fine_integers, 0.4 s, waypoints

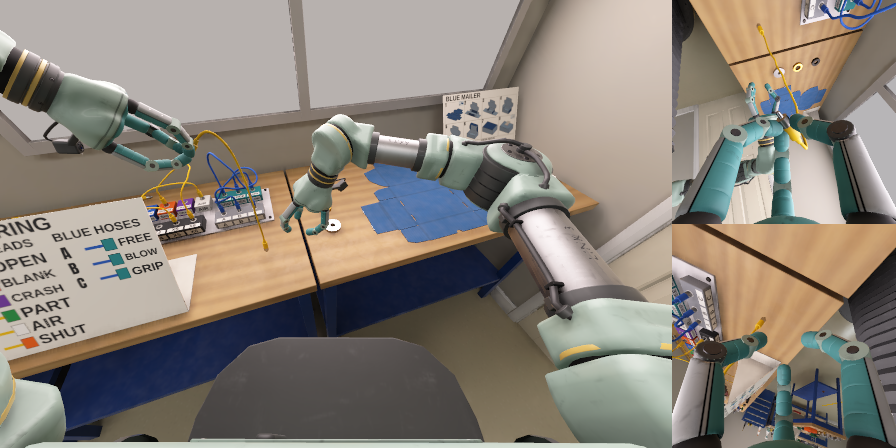R 500 95 168, 0 41 -91, -98 -17 -8, 45, tips 0 -30 146, 27 16 146, -26 15 147. L 471 269 378, 41 -50 -76, 77 64 0, 6, tips 0 16 146, 5 -7 143, -6 -7 143. Base. Head 0 46. Camera 107 1 577, 69 0 -72, 0 -100 0
49966,9489,16837,-21540,17744,3773,4494,0,-3034,14637,2670,1561,14645,-2609,1511,14657,47103,26895,37830,10589,22427,-3881,637,0,1562,14569,491,-721,14271,-605,-695,14276,0,0,0,15,8001

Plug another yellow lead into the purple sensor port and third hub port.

52961,12493,11437,-21504,17731,3707,4444,0,-3042,14635,2681,1559,14640,-2610,1522,14652,47103,26895,35430,10602,22435,-3868,874,0,-705,13267,-1463,782,12579,1204,718,12758,-12,-6,10,18,8002
